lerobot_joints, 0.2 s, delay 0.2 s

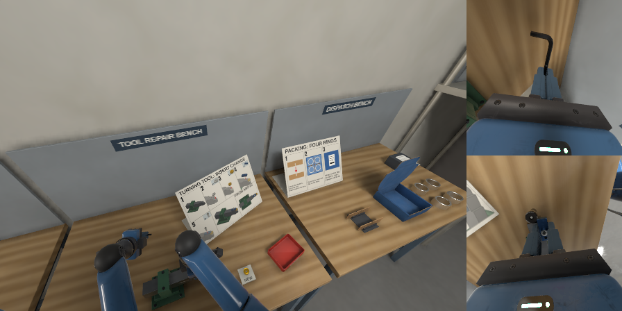R joints -52 19 90 0 -109 -60, 368 152 98, 0 0 -100, -93 -37 0, 18. L joints 33 -8 119 18 -72 -115, 479 396 135, 68 8 -73, 72 9 68, 6. Torso joints 771. Base. Camera 118 5 859, 79 3 -62, 5 -100 0
{"right_j1.pos": -51.9, "right_j2.pos": 19.1, "right_j3.pos": 89.8, "right_j4.pos": 0.0, "right_j5.pos": -108.8, "right_j6.pos": -59.9, "right_grip.pos": 19, "left_j1.pos": 33.0, "left_j2.pos": -8.3, "left_j3.pos": 119.2, "left_j4.pos": 18.4, "left_j5.pos": -71.6, "left_j6.pos": -115.3, "left_grip.pos": 6, "t1.pos": 770.8, "forward.pos": 0.0, "left.pos": 0.0, "turn_left.pos": 0.0}

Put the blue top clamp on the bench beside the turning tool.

{"right_j1.pos": -56.3, "right_j2.pos": 10.5, "right_j3.pos": 92.9, "right_j4.pos": 0.1, "right_j5.pos": -103.7, "right_j6.pos": -55.5, "right_grip.pos": 13, "left_j1.pos": 33.1, "left_j2.pos": -8.1, "left_j3.pos": 118.8, "left_j4.pos": 18.4, "left_j5.pos": -71.6, "left_j6.pos": -115.4, "left_grip.pos": 0, "t1.pos": 770.9, "forward.pos": 0.1, "left.pos": 0.0, "turn_left.pos": 0.0}
